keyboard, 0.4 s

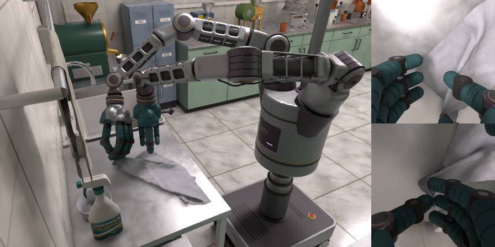R -330 767 989, 4 81 -58, 90 -28 -33, 0, tips 0 -14 231, 37 4 233, 0 13 236, -37 2 233. L -178 762 1061, 0 100 -1, 16 -1 -99, 38, tips 0 35 232, 37 -32 235, 0 -32 234, -37 -32 235. Camera 1695, 0 52 86, 100 0 0

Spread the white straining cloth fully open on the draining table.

R> s1 L> a18 f13 w5 q1 x1
